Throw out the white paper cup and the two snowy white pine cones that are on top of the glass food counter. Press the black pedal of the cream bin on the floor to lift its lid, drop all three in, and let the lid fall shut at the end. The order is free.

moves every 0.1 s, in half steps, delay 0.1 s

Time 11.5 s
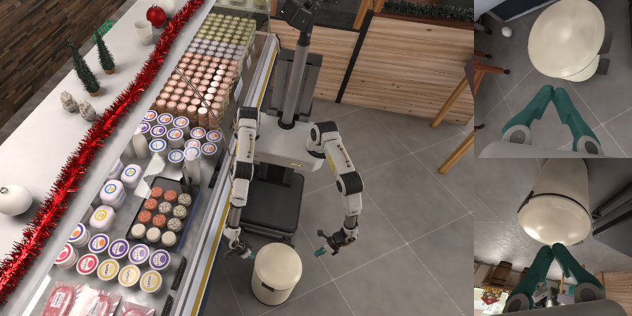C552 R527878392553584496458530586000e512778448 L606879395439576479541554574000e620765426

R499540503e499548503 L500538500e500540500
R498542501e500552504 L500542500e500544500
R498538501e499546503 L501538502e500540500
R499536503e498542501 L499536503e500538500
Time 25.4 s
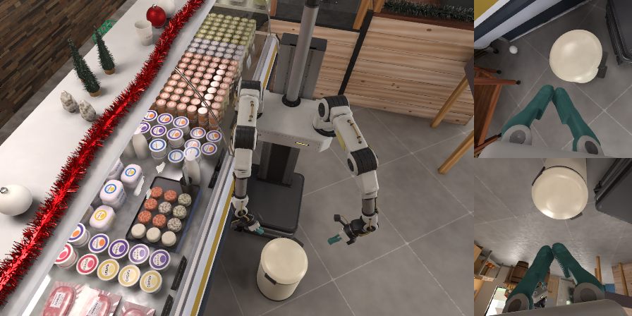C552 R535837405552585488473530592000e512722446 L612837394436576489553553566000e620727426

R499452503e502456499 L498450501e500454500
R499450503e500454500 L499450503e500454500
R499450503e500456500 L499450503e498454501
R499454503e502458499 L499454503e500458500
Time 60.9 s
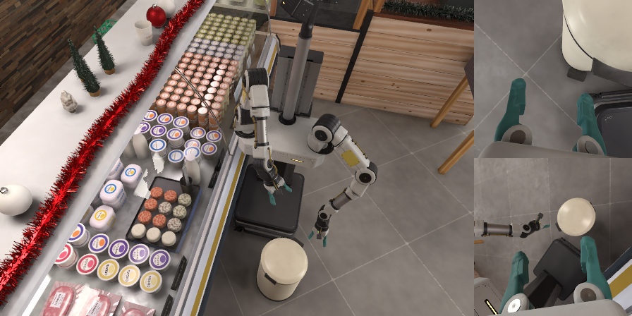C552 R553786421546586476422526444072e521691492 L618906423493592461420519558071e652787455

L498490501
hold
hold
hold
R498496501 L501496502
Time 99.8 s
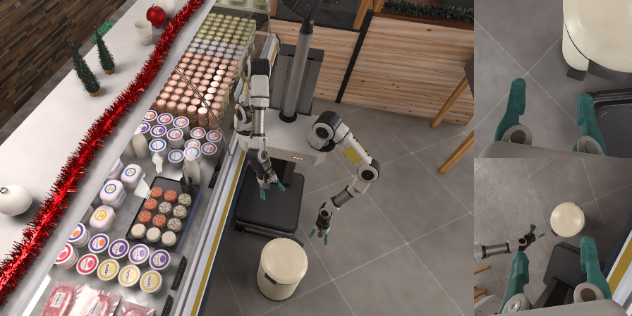C552 R543777420537586465409526468072e523684498 L618899423494592461420519557071e652782455

R498458501e502458499 L500458500e500460500
R499456503e501458502 L498456501e500458500
R499454503e499458503 L498454501e500456500
R499456503e500458500 L498456501e500458500
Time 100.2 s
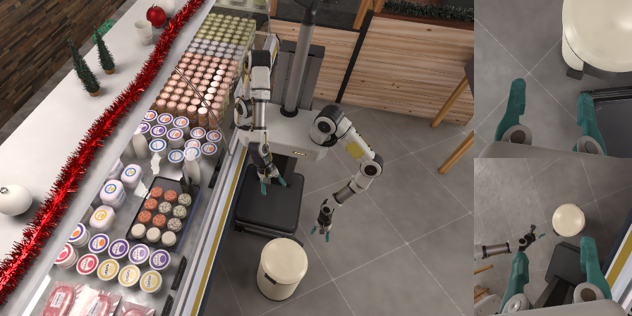C552 R543768420537586465409526468072e523675499 L618890423493592461420519557071e652773455

R497456502e500458500 L500456500e500458500
R498458501e500458500 L500458500e500460500
R499460503e501458497 L501458502e500460500
R499458503e502458499 L499456503e500458500
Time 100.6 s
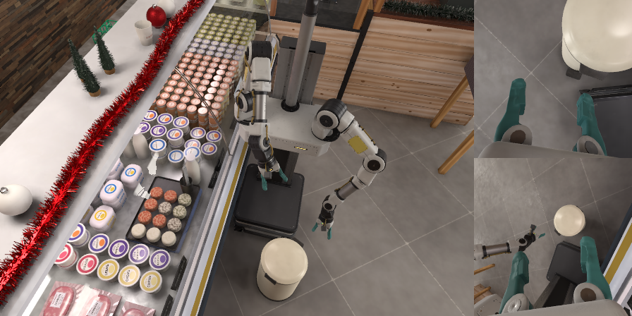C552 R543759419537586465409526468072e523666499 L618881423494592461420519557071e652763455

R499454503e499456503 L498454501e500456500
R499456503e500458500 L498458501e500460500
R497458502e500458500 L500456500e500458500
R497458504e500458500 L499456503e500458500
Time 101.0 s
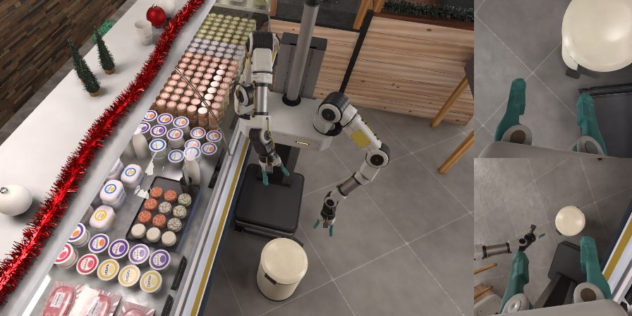C552 R543750420537586465409526468072e523657499 L618872423494592461420519557071e652755455

R499456503e500458500 L499456503e500458500
R499454503e500458500 L498456501e500458500
R499456503e500458500 L500456500e500458500
R498458501e499458498 L500458500e500460500
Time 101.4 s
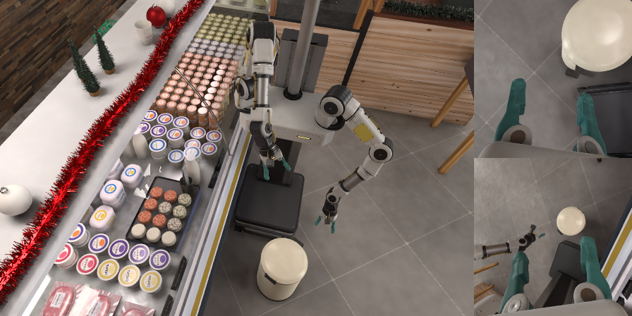C552 R543741420537586465409526468072e523648499 L618863423493592461420519557071e652746455

R498460501e501458497 L499458503e500460500
R499458503e502458499 L498458501e500460500
R497460504e502458499 L498460501e498462501
R497468504e503460494 L499466503e496468505
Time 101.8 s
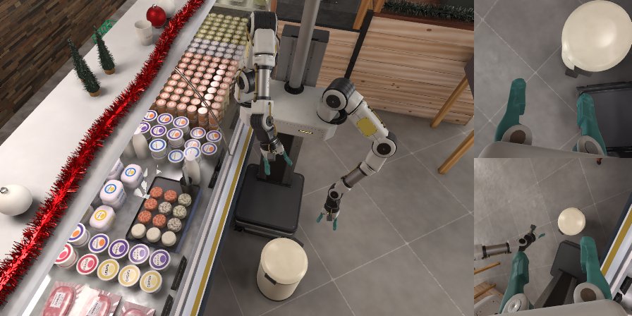C552 R543733419537586465409526468072e523640498 L618854423494592461420519557071e652737455

R499478503e503472494 L499476503e497478504
R499488503e501486497
hold
L498496501
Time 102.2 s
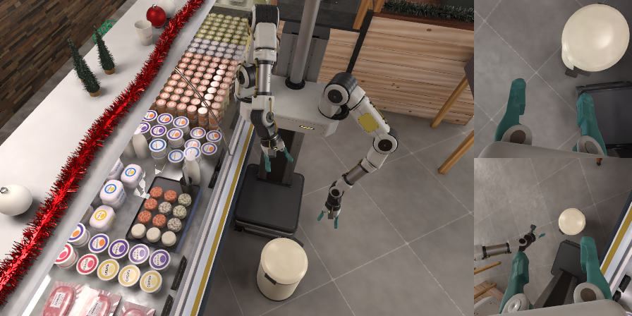C552 R543729419537586465409526468072e524633497 L618851423494592461420519557071e652732456

hold
hold
R495496503
R471488502501504497500
R446480503502508495494
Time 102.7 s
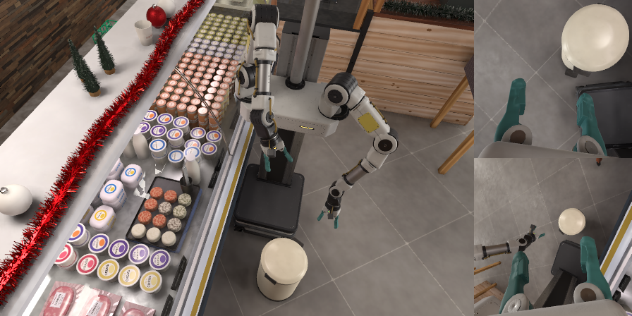C552 R543729420537586465409527469072e524633498 L618851423493592461420519557071e652732456

R420472504502512495500
R401468508502516495490
R395466513502518492500
R394464516502518492496
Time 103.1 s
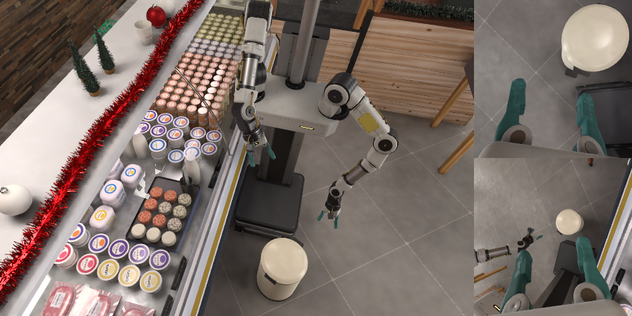C552 R525723420537585462408531478062e519632501 L618851423493592461420519557071e652732456

R393462519501516493500
R395464522502516495495
R396462527500518496500
R399462532500520496496
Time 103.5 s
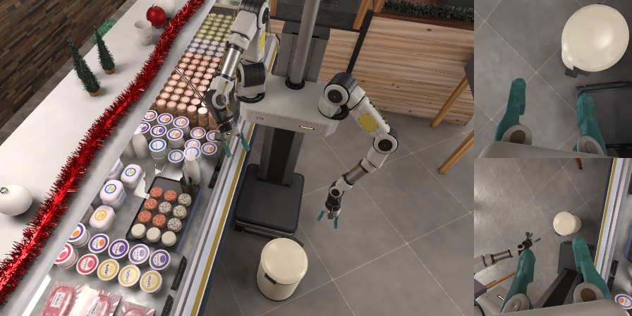C552 R503715424537583458407536490053e515632505 L618851423494592461420519557071e652732456

R400460534500520496500
R402460537500520496496
R405460542500520496500
R405458547498520497496
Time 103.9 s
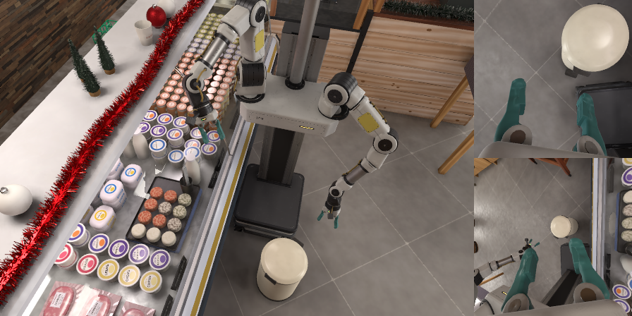C552 R485708430534581453408539501045e512632509 L618851423494592461420519557071e652732456

R408458552499520498500
R412458556499520498496
R414456560499522498500
R418456562499522498500
